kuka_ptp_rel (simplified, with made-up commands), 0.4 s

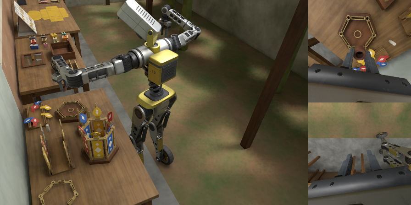R joints 54 83 -28 107 94 -116 -62, 345 -436 396, 0 0 -100, -100 9 0, 39. L joints 73 82 -78 94 87 -85 30, 392 475 243, 0 0 -100, -31 95 0, 29. Torso joints 477. Base. Camera -962 998 1233, 53 -56 -63, -69 -72 5

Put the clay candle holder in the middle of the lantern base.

L: PTP_REL {A1 -7.38, A2 -3.72, A3 -3.17, A4 -3.25, A5 -2.28, A6 10.48, A7 2.69}
L: GRIP(1.0)
